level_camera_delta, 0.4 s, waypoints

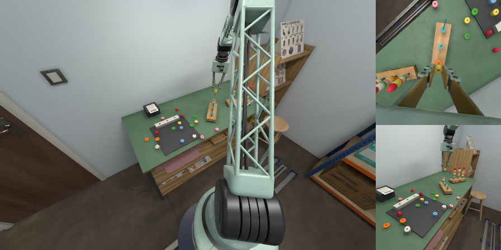R 247 572 983, 0 100 0, -98 0 22, 26. Camera 785, 0 72 69, 100 0 0

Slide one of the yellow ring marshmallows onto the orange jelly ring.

R500506500500500500498
